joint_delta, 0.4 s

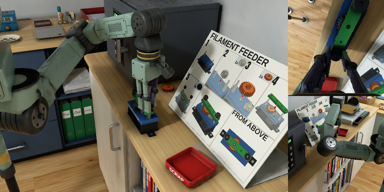R joints -57 105 60 119 62 107 -8, 584 -41 963, 1 0 -100, 89 45 1, 24. Torso joints 559. Base. Camera 343 -724 1405, 27 82 -50, 95 -31 0

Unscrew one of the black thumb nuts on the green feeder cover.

R461571536499461432172476
